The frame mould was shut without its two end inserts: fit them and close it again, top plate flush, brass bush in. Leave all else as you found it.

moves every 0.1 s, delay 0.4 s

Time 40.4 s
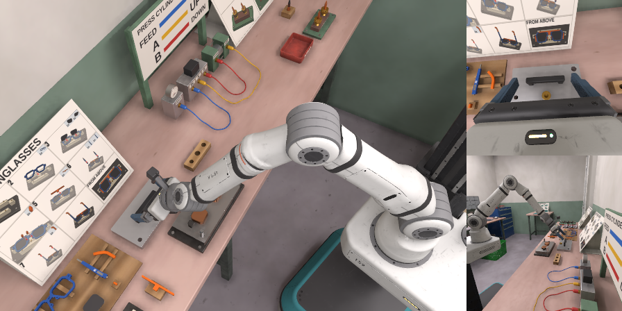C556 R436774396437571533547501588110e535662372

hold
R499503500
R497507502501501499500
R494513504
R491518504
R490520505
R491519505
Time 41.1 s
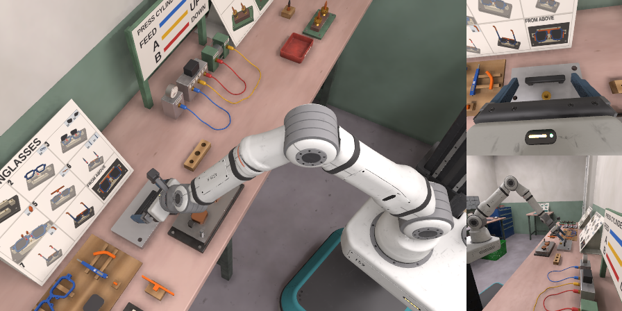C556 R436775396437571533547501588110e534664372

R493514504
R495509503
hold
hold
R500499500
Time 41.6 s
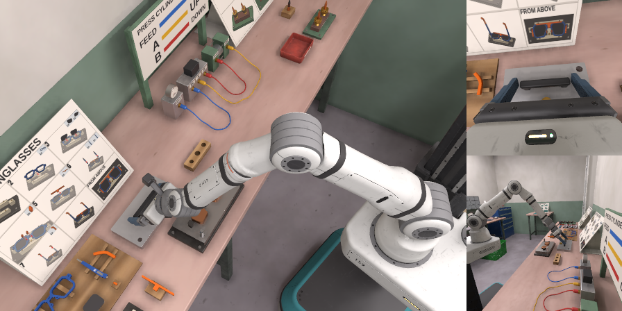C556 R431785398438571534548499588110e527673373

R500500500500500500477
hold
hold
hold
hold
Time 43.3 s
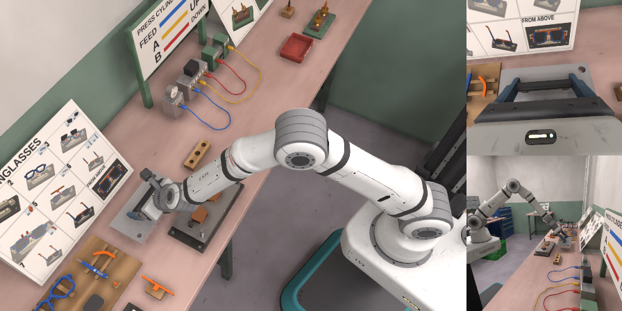C556 R432777399439571534548499588100e531668373

R548492502
R548495502
R546497502
R541500502
R533503501
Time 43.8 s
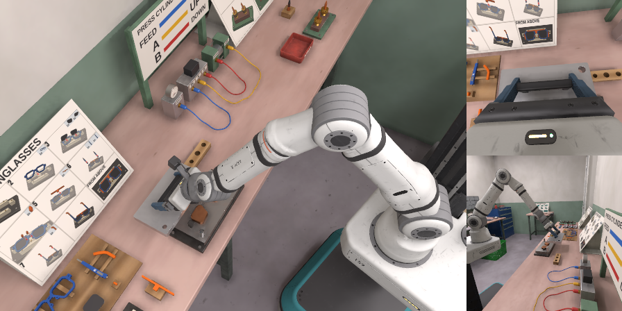C556 R453766400438571534548499588100e546652373

R519505500
R508505500
R503503500
hold
hold
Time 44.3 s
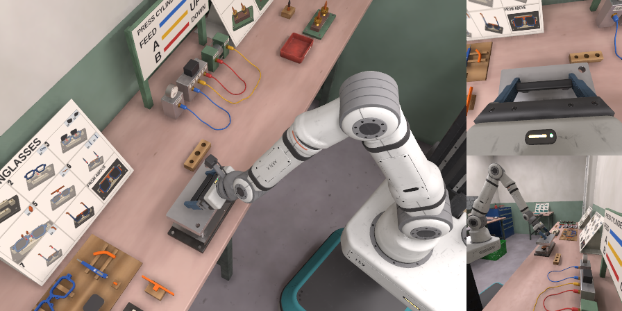C556 R473767401439571534548499588100e557645374

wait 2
R501499500
R502501500
R502502501500499501500
R501503501
R501503500
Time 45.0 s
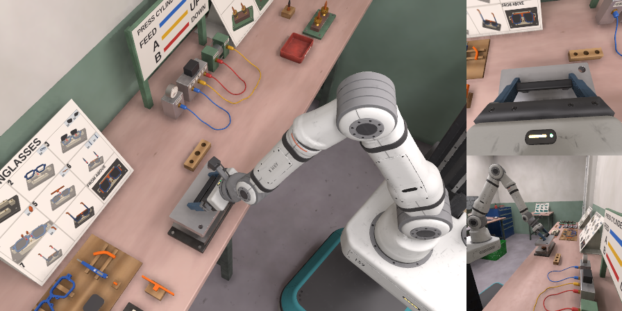C556 R474768401439571534548499588100e556645374

R501503500
R502502499
R502503500
R501503500
R501503500501500500500
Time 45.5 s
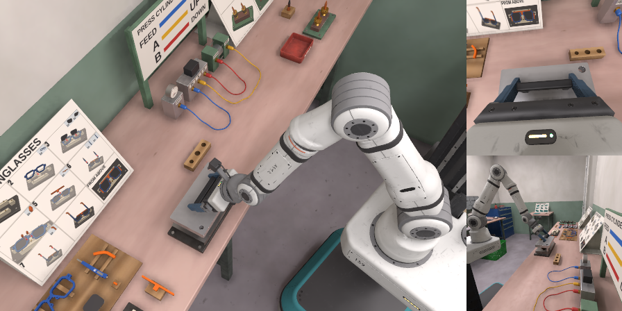C556 R474771401438571533547500588100e554647375

R501502500
R501503499500500500500
R501503500
R502503500
R502502500
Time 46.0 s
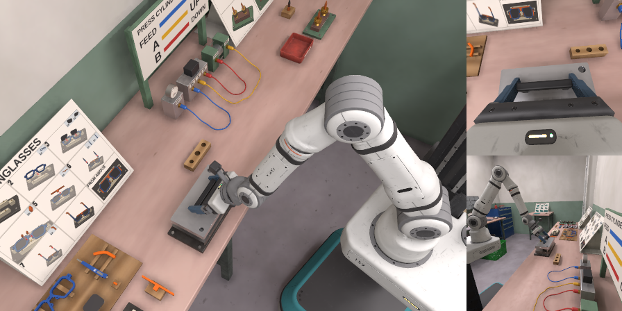C556 R474774401438571534547499588100e551648375

R501502500
R501503500
R501503500
R501503500
R501502500
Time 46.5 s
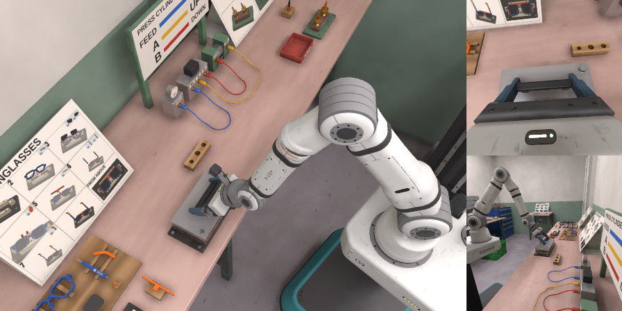C556 R475777401438571534547499588100e549650375

R501497500
hold
hold
hold
hold
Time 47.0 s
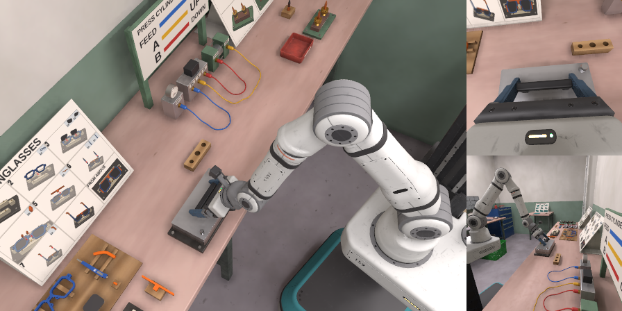C556 R474779401438571534547499588100e547652376

hold
hold
R501500500500500500510
hold
hold
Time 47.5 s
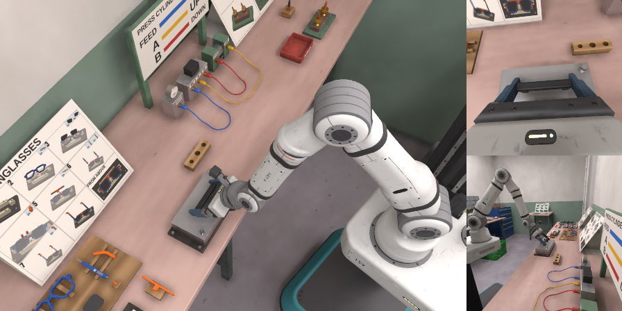C556 R474779401438571534547499588100e547652376

R501500500
R501499499
R503496498
R506490497
R509481495
R512473493
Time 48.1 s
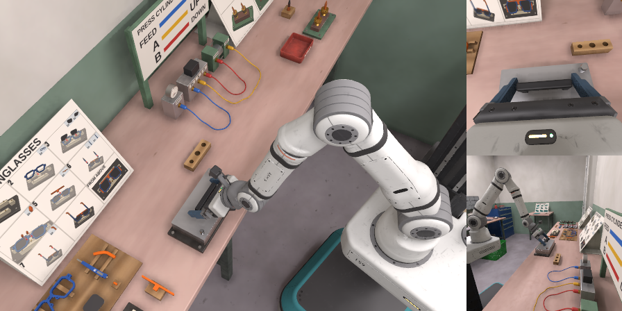C556 R474779401438571534547499588110e547651376

R516467491
R517465491
R516467492
R513473493
R509481495
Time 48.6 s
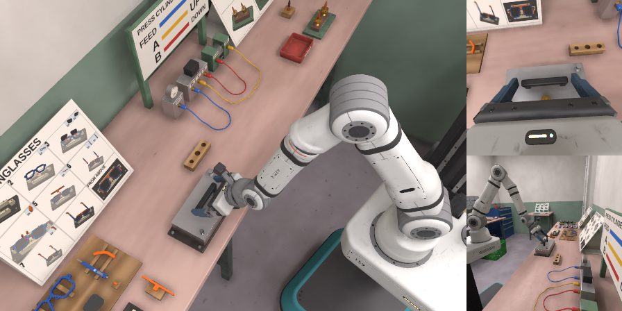C556 R479770398438571534547499588110e559643373

R505489497
R502496499
hold
hold
hold
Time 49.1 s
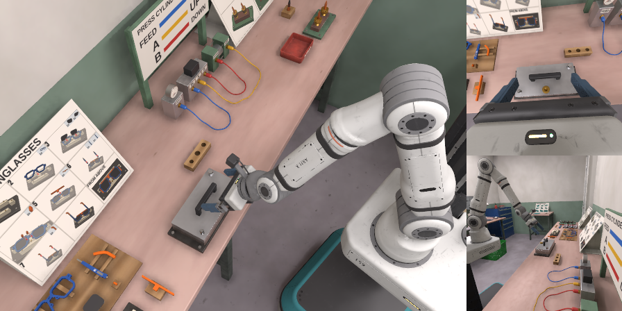C556 R486756395438571534547499588110e573636370

hold
hold
hold
hold
hold
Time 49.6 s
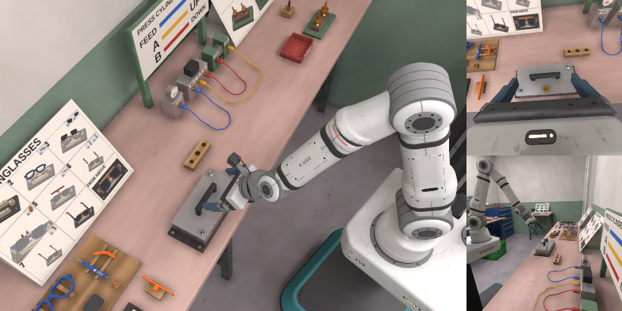C556 R486755395438571534547499588110e575636370

hold
hold
hold
hold
hold
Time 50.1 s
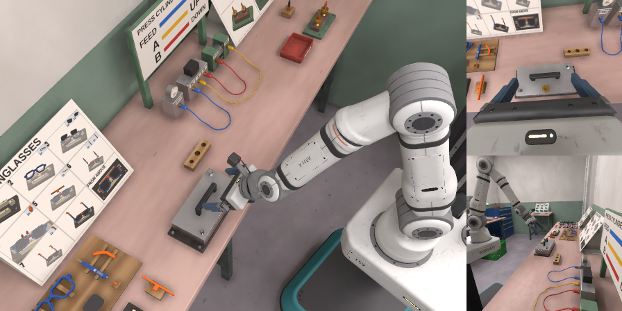C556 R486755395438571534547499588110e574636370

done
